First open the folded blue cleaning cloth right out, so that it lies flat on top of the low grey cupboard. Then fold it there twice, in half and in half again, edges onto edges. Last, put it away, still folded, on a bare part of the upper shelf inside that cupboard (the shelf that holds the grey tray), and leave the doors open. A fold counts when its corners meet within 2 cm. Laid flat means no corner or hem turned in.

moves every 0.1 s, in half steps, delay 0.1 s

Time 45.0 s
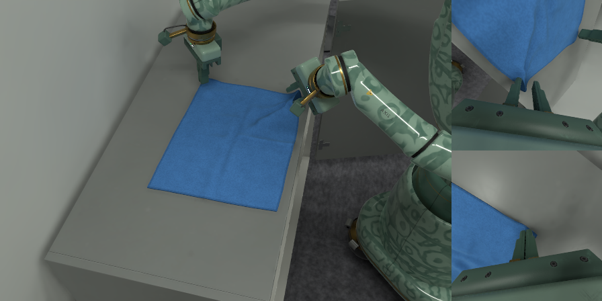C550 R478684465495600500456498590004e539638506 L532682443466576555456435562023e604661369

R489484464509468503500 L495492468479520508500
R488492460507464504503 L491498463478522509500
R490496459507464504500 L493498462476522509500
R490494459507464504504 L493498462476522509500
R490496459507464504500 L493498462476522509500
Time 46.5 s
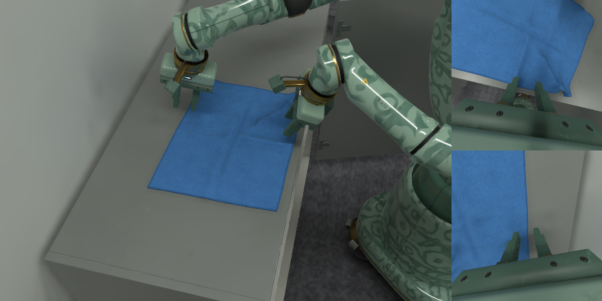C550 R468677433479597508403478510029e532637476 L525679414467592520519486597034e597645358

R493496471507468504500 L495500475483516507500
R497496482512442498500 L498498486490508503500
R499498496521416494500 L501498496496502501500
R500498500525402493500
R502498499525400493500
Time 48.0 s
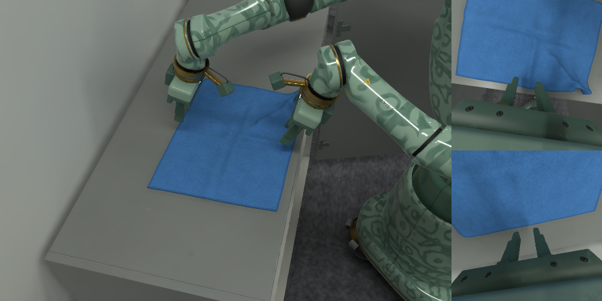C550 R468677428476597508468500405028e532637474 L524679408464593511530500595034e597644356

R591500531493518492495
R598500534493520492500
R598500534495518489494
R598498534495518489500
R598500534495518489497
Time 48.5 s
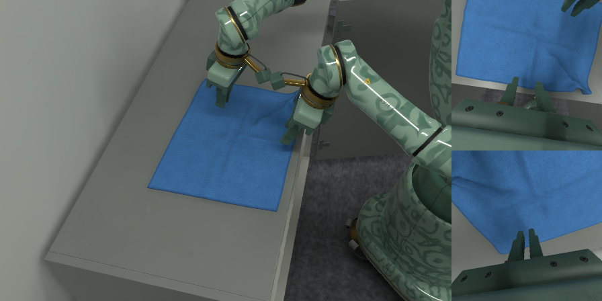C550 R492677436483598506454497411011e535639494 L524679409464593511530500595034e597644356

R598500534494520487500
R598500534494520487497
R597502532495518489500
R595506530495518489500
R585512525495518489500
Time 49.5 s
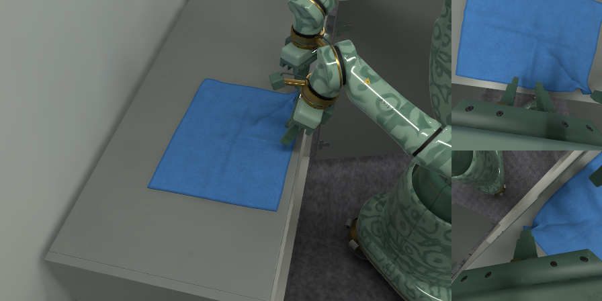C550 R537681449499600500427499431000e545633520 L524679409464593511530500595034e597644356

hold
hold
R502512499
R501524498
R499528498
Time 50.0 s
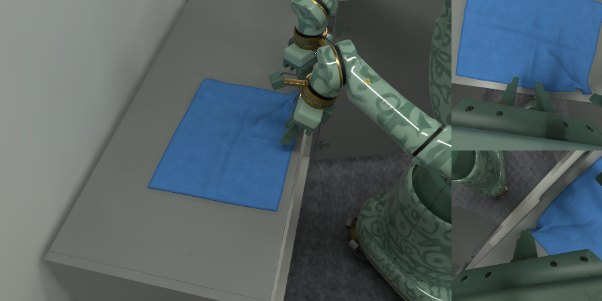C550 R538682449500600500427500432000e545633520 L524679409464593511530500595034e597644356

R502524499
R502520499
R502514499
R502508499
hold
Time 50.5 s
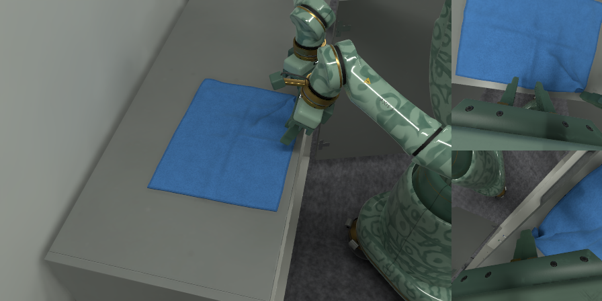C550 R538689449500600500427500432000e546636520 L524679409464593511530500595034e597644356

hold
R500498500
hold
R500500500
hold
R502502499
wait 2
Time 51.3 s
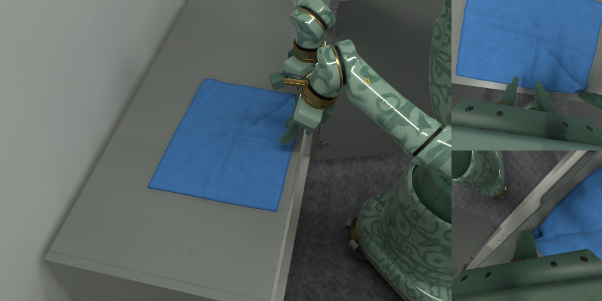C550 R538689449500600500427500432000e546637520 L524679409464593511530500595034e597644356

R501502502
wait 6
R500502500
hold
hold
hold
hold
R504502501500494500500
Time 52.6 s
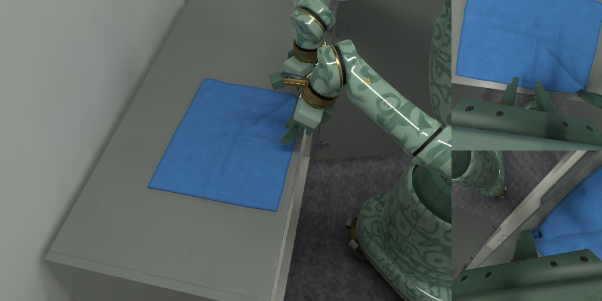C550 R538690449499600500427500432000e546637520 L524679409464593511530500595034e597644356

R509502503500484500500
R514502506502474499500
R519502507502466499500
R519500509501464498500
R517502508499470498500
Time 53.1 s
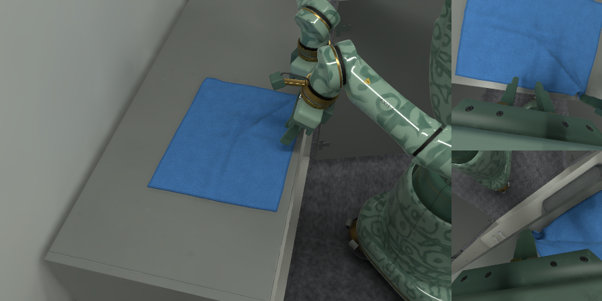C550 R541690450499600500443500418000e547637521 L524679409464593511530500595034e597644356

R512502505500478500500
hold
hold
hold
R499484502
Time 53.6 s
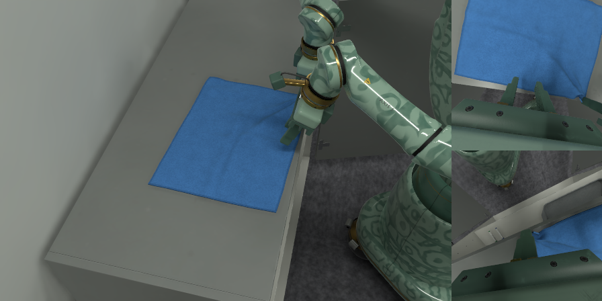C550 R543690451500600500454500411000e547637522 L524679409464593511530500595034e597644356

R497466503
R487458498
R479462494
R484476496
hold
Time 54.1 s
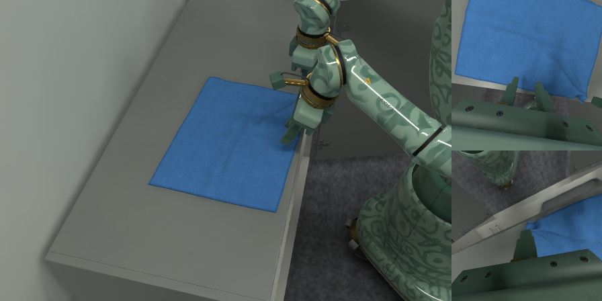C550 R539681450500600500454500411000e546633522 L524679409464593511530500595034e597644356

R500498500
hold
R499502498500498500500
R496512493500490500500
R493522490500482500500
R493528490500480500500
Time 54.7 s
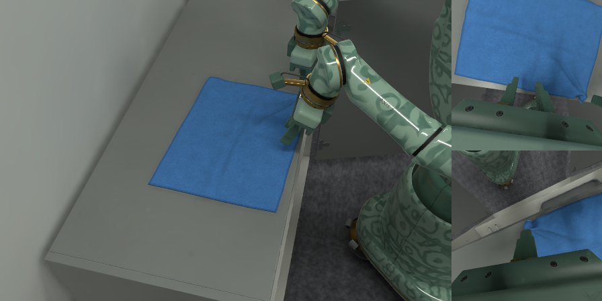C550 R539682450500600500457500410000e545634521 L524679409464593511530500595034e597644356

R493526492500484500500
R496520495
R499514498
R500508500
hold
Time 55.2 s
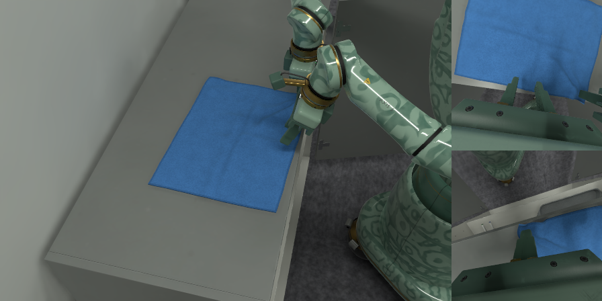C550 R537689448500600500467500406000e545638519 L524679409464593511530500595034e597644356

hold
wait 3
R502502499
hold
hold
R501500502
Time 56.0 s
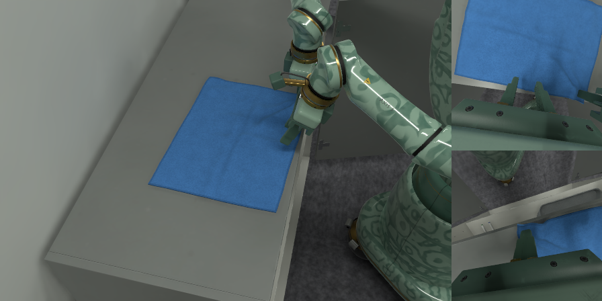C550 R537689448500600500467500406000e546638519 L524679409464593511530500595034e597644356

hold
R500500500
hold
hold
hold
hold
R502502499
hold
hold
R500500500
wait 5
R502502499
hold
hold
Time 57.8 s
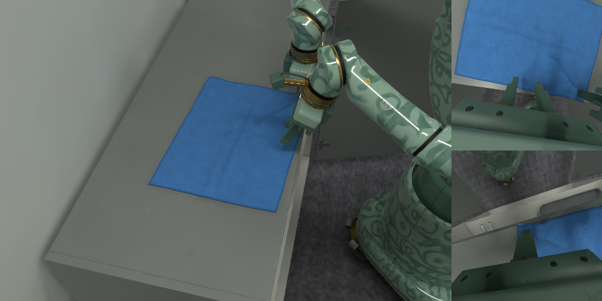C550 R537690448500600500467500406000e546638519 L524679409464593511530500595034e597644356

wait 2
R501500504
R503502510
R502504514
R503504516
R503504512
hold
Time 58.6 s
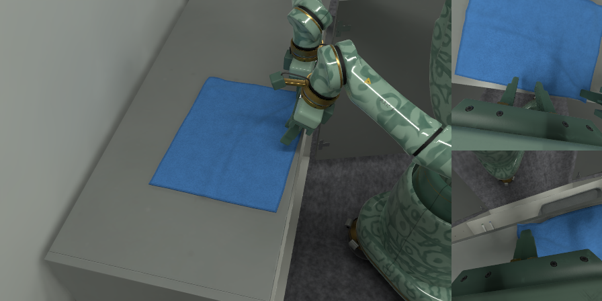C550 R537690450500600500467500406000e547637521 L524679409464593511530500595034e597644356

hold
hold
R495476504
R483450505500498500507
R456446499501498504500
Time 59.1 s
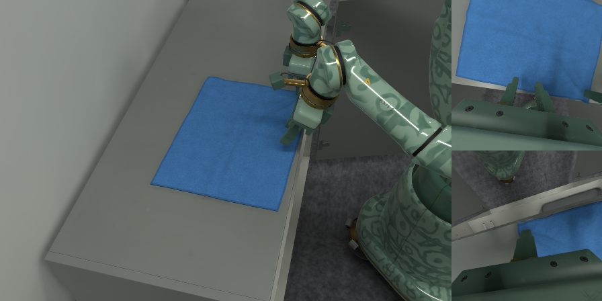C550 R536686451500600500467500406000e547636522 L524679409464593511530500595034e597644356

R429458494504498507507
R413474488505498509500 L500500500
R406486486503498512506
R404490485503498512500
R403490483503498512505
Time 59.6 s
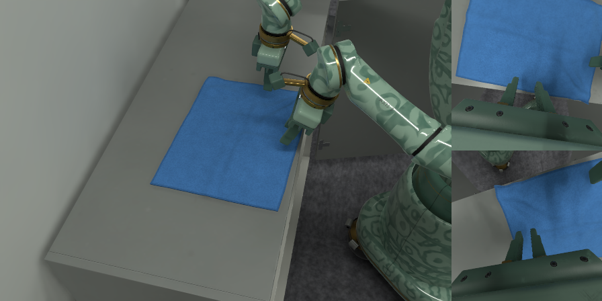C550 R515678449493600503469500405017e542634516 L524679409464593511530500595034e597644356

R407492475503498512500 L502500499
R409494469504498513503 L504500501
R411496460504500513500 L509498502
R414496455502500512504 L509498503
R416498450502500512500 L509500503
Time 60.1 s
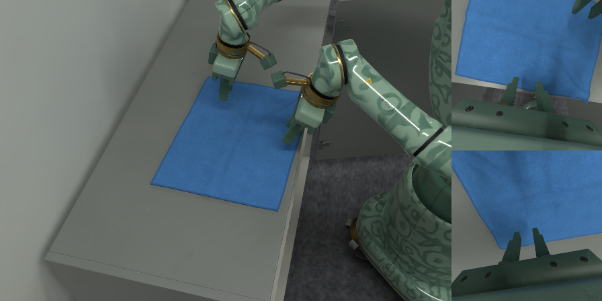C550 R490677441484599506470501405029e536637500 L525678409464593511530500595034e597644356

R420498449503500512503 L510500505
R429498452503500512500 L509498503
R442498461502500512500 L509498502
R468498478
L503500503
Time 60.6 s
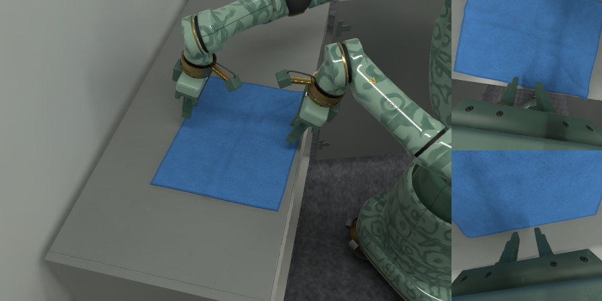C550 R470676429477597508470501405032e532636477 L527679410464593511530500595034e597645355

hold
R500500500
hold
R500504500 L500502500
R495528504 L499520502
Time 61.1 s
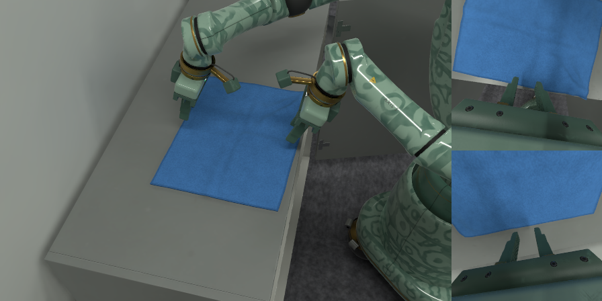C550 R470677429475597508470500405032e532636476 L527679410464593511530500595034e597645355

R490554507 L497538505
R493556506 L497542503
R497540503 L498532501
R500520500 L500518500
R502504499
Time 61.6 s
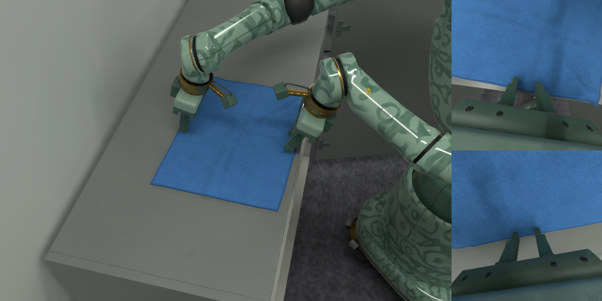C550 R468688430475597508470500405032e533641476 L527688411465593511530500595034e599649357

hold
L502498501
hold
R502502499 L502502499
R502506499 L500504500
R500506500 L500506500
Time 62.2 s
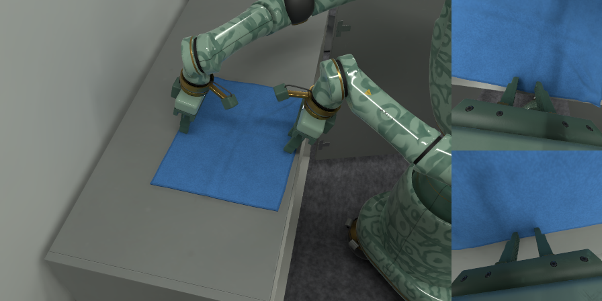C550 R468689430475596508470500405032e533641476 L527688411464593511530500595034e599650357

R500506500 L502506501
R500508500 L502508499
L500508500
hold
hold
R500508500499500498493 L500508500499500498493
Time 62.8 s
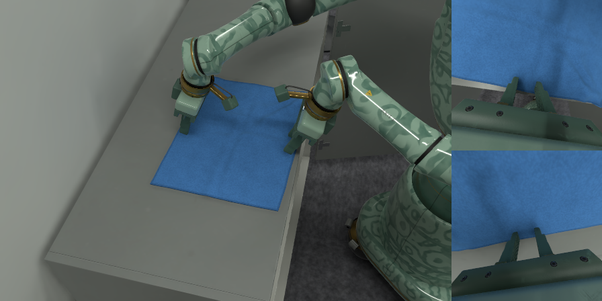C550 R468689430475596508470500405032e533641476 L527689411464593511530500595035e599650357

hold
hold
R501508502502500499493 L500508500502500499493
hold
R500508500500500500493 L500508500499500498493
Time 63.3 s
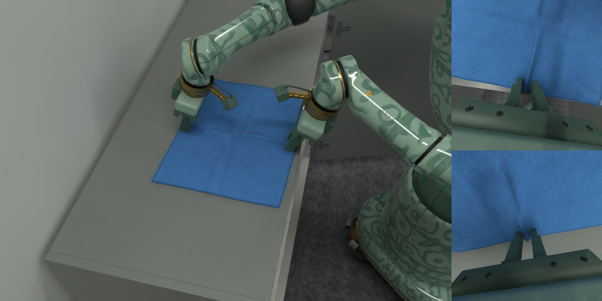C550 R468689430475596508470500405018e533641475 L527689411464592512530500595021e599650357

hold
R501508502499500498496 L500508500500500500495
hold
R500508500500500500497 L500508500499500498497
L500508500499500498500
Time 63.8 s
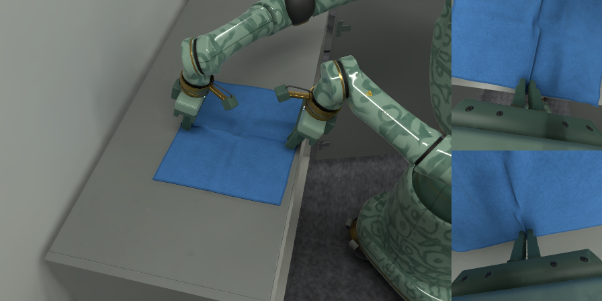C550 R468689430475597508470500405003e533641476 L527689411464592511530500595003e599650357

L500508500500500500497
hold
hold
R501508502502500499504 L500508500499500498504
hold
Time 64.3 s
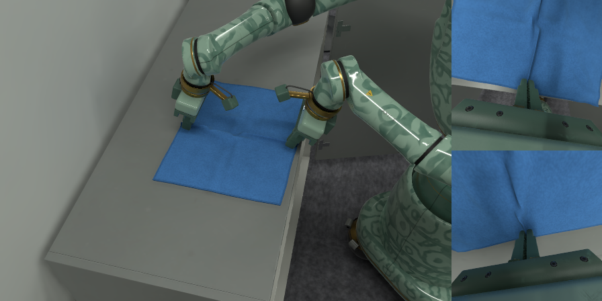C550 R468689430475596508470500405003e533642476 L527689411463592511530500595003e599650357

hold
R500508500499500498500
L499508498
hold
hold
R495480497492500507500 L494482493499500502500
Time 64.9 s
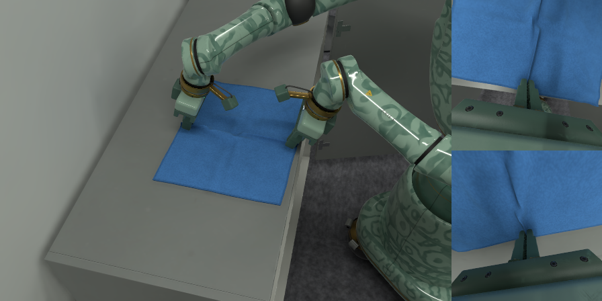C550 R468689430475597508470500405003e533641475 L527689411464593511530500595003e599650357

R492450494484500515500 L490452486498502507500
R489424491478500519500 L487426483500504513500
R487412485475502522500 L485414479500504515500
R481414478473502523500 L479416471498504513500
R476420469473500523500 L474424462496504514500
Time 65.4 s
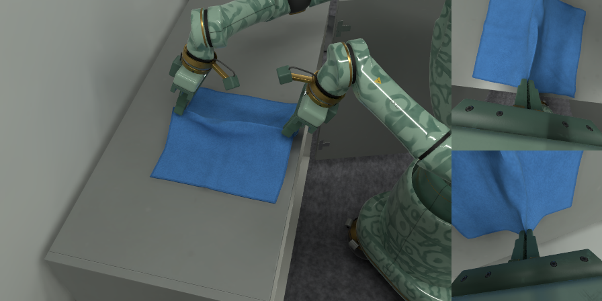C550 R465672427460591492471479407003e533639484 L523672406456589512532504595003e598645352

R471430459477502519500 L466432448492504517500
R468436447480504516500 L459438431487502520500
R465446437483506513500 L456446421487502520500
R461452432483506513500 L452452416487504520500
R461456432483504513500 L452456416487504519500
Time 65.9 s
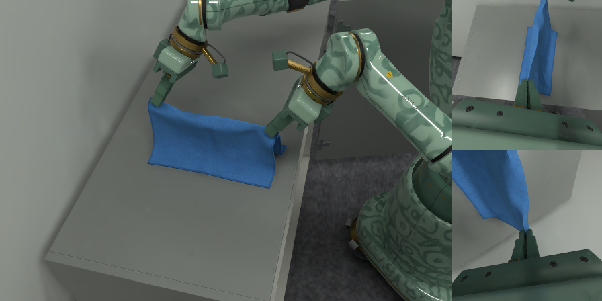C550 R456655413446581477473457414003e531635478 L512655389442581506534518592003e597636345

R461456432483504513500 L452456416485502519500
R463460432483506513500 L452460416485502521500
R466464433482506516500 L452464414483504522500
R470472440476508518500 L453472414480506523500
R474478449472510517500 L455478419476506524500
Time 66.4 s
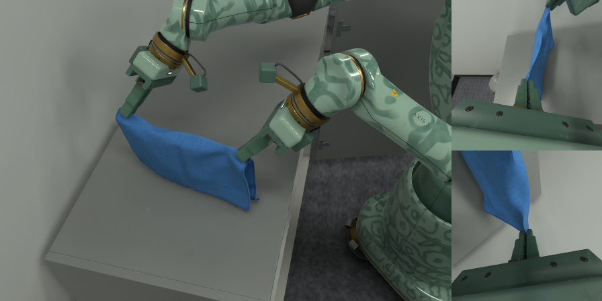C550 R445644395435569467475441423003e531627461 L499645366429570497533536587003e599631338

R479484456474510516500 L460482428475506522500
R483490463479508513500 L468486441480506516500
R491496478486504508500 L483492463488504510500
L497498488495500506500
L501500502
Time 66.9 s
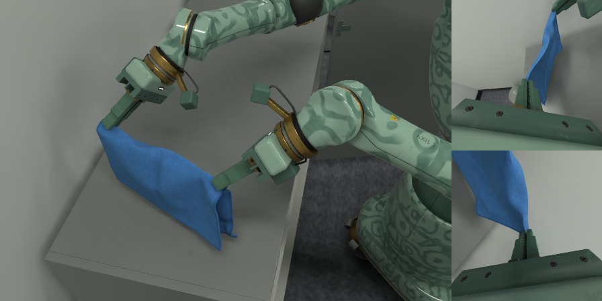C550 R440641386426555461478425437003e533628455 L490641350419558491530554578003e601630335

hold
hold
hold
hold
hold
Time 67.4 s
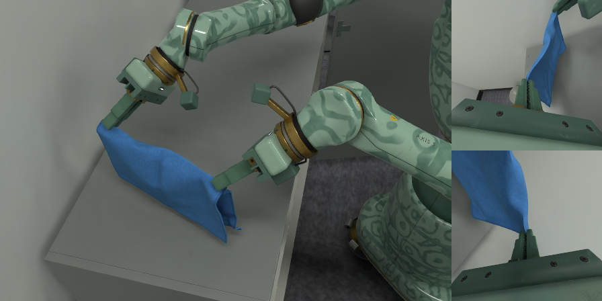C550 R440642386426554460478425437003e533628455 L490641350419558490529555578003e601630335

hold
hold
hold
hold
hold
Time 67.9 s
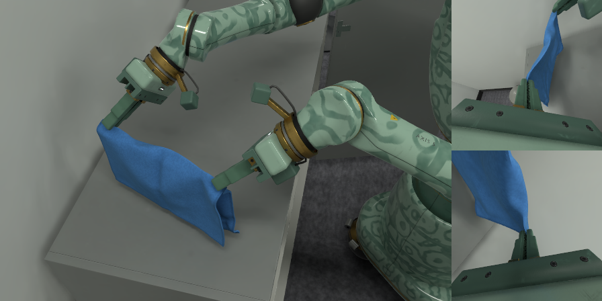C550 R440642386426554460478425437003e533628455 L490641351419558490529555578003e601630335

hold
hold
hold
hold
hold
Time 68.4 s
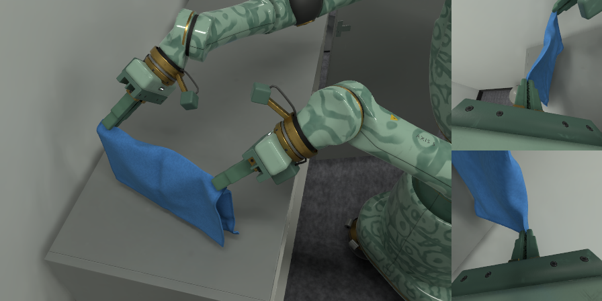C550 R440642386426554460478425437003e533628455 L490642351419558490529555578003e601630335

hold
hold
hold
hold
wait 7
R522506525499506490500 L514508511496506493500
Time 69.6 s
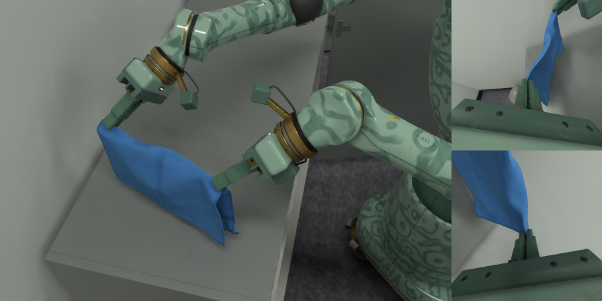C550 R440642386426554460478425437003e533628455 L490642351419558490529555578003e601630335

R544518551499512482500 L526520524492512486500
R558526570498516473500 L533528534488516481500
R565534577499516469500 L535534540489518476500
R565546579503516468500e499526567 L536546544490518474500
R563558577507516467500 L537558547493516475500
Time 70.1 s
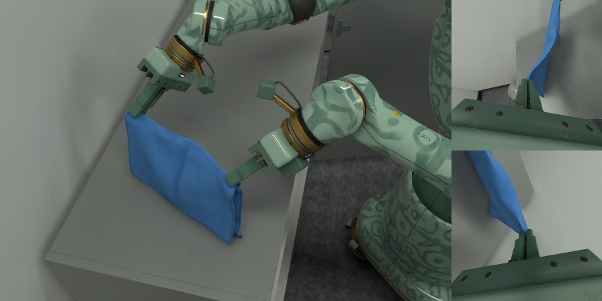C550 R452647399433566467459430442003e532636469 L497647357427568494545555570003e601631334

R558568575509514466500 L536566550496514474500
R557572573511514466500 L534572550498512473500e494512521
R555574571511514467500 L531572549498512473500e490510524
R554574569511512467500 L531572549496514474500
R556574569511512467500 L532572551497514476500
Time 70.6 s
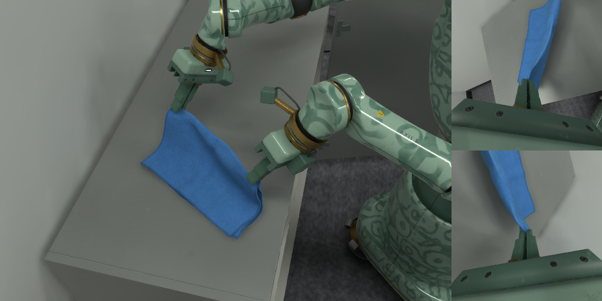C550 R468665419452585480434449445003e534643484 L506666370444583499566545561002e600635339

R560566568509514468500 L533566549497514476500
R563556565508518471500 L534554544496516480500
R566544560506520471500 L531540535494518485500
R572534552505522474500 L527530527492522488500
R576524544502524479500 L523524522493524490500
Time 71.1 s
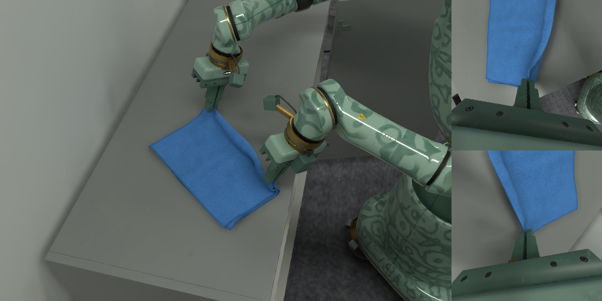C550 R485682436475596492416474453003e538646498 L514682382462592502581533548002e598640346

R579516535498530486500 L517514514491528492500
R579508527494536493500 L507504504489532497500
R579504520493536496500 L503500497487536498500
R581504513493536496500 L503502495487536498500
R578502504491536497500 L501502496489534499500
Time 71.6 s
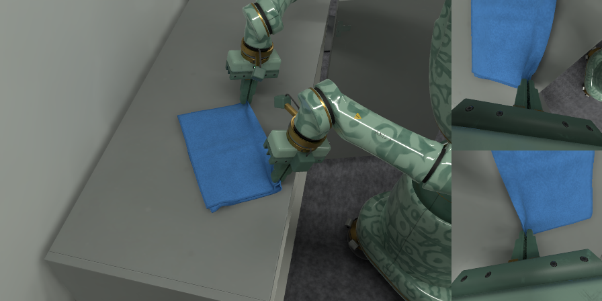C550 R505685444482598494404481480003e543643512 L518686385468595503593530520002e598640348

R577500498487536500500 L500500494488534502500
R577500494486536502500 L500500494488534502500
R576500490486536502500 L500500494488532502500
R568500490488530502500 L498500494490528501500
R554500492490524501500 L498500494492524500500
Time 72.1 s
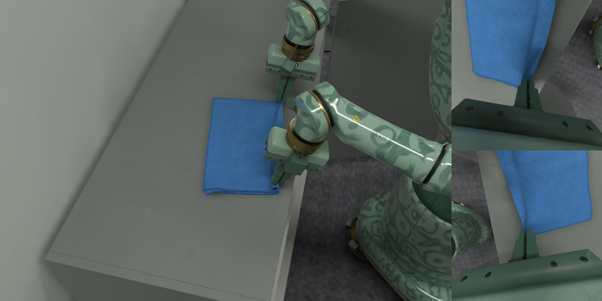C550 R526686444479597490403480516003e547641520 L518686384469595502594531486002e598640348

R532500495494514500500 L501498498496514501500
hold
L500500500
hold
hold
